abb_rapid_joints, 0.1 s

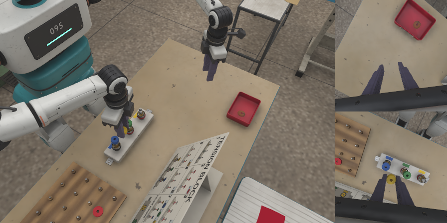R joints 102 23 -99 99 -79 84 -124, 435 -61 129, 0 0 -100, -32 95 0, 27. L joints 107 49 -111 79 103 -84 75, 534 338 130, 0 0 -100, 73 -68 0, 44. Torso joints 380. Base. Camera 801 -361 915, -30 48 -83, 82 58 3
T_ROB_R: MoveAbsJ [102.3,22.9,-99.3,99.1,-79.5,84.0,-123.9], vmax, fine, tool0;
T_ROB_R: g_MoveTo 26.8;
T_ROB_L: MoveAbsJ [107.2,48.6,-111.3,79.5,102.5,-84.2,75.4], vmax, fine, tool0;
T_ROB_L: g_MoveTo 43.9;
Set_torso [380.3];
Set_base [0.0,0.0,0.0];

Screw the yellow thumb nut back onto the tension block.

T_ROB_R: MoveAbsJ [101.8,19.2,-98.2,97.7,-79.5,84.4,-130.5], vmax, fine, tool0;
T_ROB_R: g_MoveTo 15.4;
T_ROB_L: MoveAbsJ [107.2,48.6,-111.2,79.4,102.6,-84.2,75.4], vmax, fine, tool0;
